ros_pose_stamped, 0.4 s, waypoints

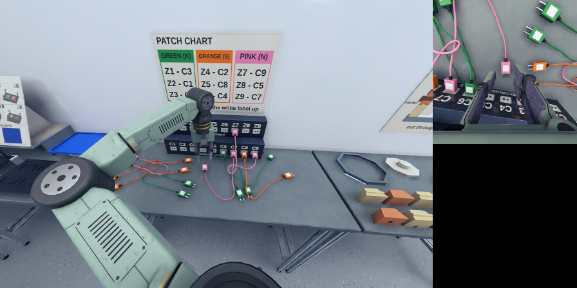R 652 209 936, 0 0 -100, -42 91 0, 36. Base. Camera 238 26 1360, 75 23 -62, 30 -95 0
pose: {position: {x: 0.6519, y: 0.2088, z: 0.9356}, orientation: {x: -0.214, y: 0.977, z: -0.002, w: 0.000}}
gripper: {position: 0.0361}
base: {forward: 0.0000, left: 0.0000, turn_left: 0.000}

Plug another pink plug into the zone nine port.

pose: {position: {x: 0.6499, y: 0.2098, z: 0.8692}, orientation: {x: -0.214, y: 0.977, z: -0.001, w: -0.001}}
